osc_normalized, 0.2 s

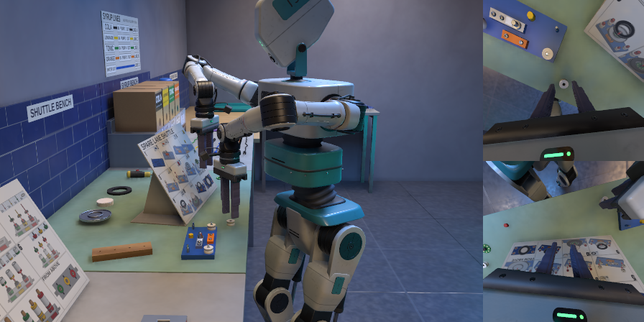R 330 -169 158, 0 0 -100, 79 61 0, 34. L 340 34 45, 0 0 -100, 8 -100 0, 44. Base. Camera 980 1285 565, -46 -85 -24, -88 48 -1

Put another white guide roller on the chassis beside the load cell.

[0.000, 0.000, 0.000, 0.000, 0.000, 0.000, 0.46, -0.002, -0.001, -0.070, 0.000, 0.000, 0.000, 0.32, 0.000, 0.000, 0.000]
